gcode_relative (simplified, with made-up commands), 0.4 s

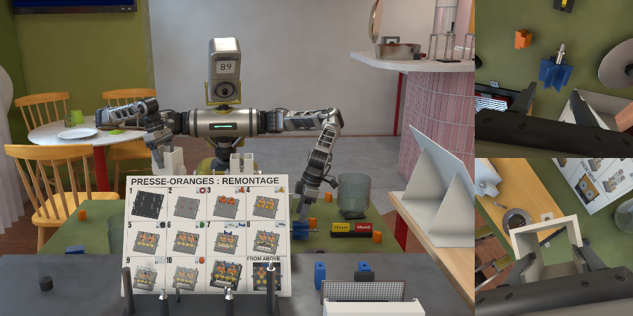R 421 -187 257, 10 28 -95, 92 -38 -2, 74. L 527 288 93, 0 -26 -97, 100 0 0, 60. Base. Camera 1909 116 762, -95 -3 -31, -3 100 -2

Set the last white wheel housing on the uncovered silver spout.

T1 G91 G1 X-44.7 Y79.2 Z6.0 A0.1 B-0.7 C16.3 S64.4
